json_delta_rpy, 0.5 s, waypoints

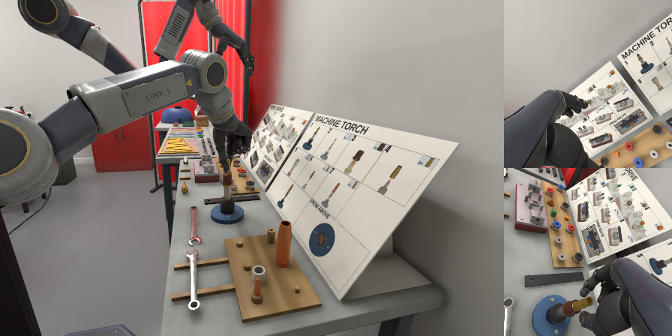R 511 -37 149, 0 0 -100, 62 78 0, 8, tips 8 31 124, 22 63 125, 7 44 71, -10 41 63, -21 40 56. L 559 206 381, 0 0 -100, -100 0 0, 96, tips 15 12 123, 21 -106 124, 4 -106 125, -13 -107 122, -28 -104 102. Base. Camera 432 -605 328, 23 92 -32, 97 -23 4

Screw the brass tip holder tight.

{"right": {"position": {"x": 0.1, "y": 0.3, "z": 0.2}, "grip": 0.00, "thumb": {"thumb_x": 2.5, "thumb_y": 15.5, "thumb_z": -1.9}, "index": {"index_x": 0.3, "index_y": -15.9, "index_z": -3.1}, "middle": {"middle_x": 0.0, "middle_y": -0.1, "middle_z": 0.0}, "ring": {"ring_x": -0.1, "ring_y": 0.0, "ring_z": 0.0}, "little": {"little_x": 0.4, "little_y": 0.1, "little_z": 0.1}}, "base": {"forward": -0.2, "left": -0.1, "turn_left": 0.0}}
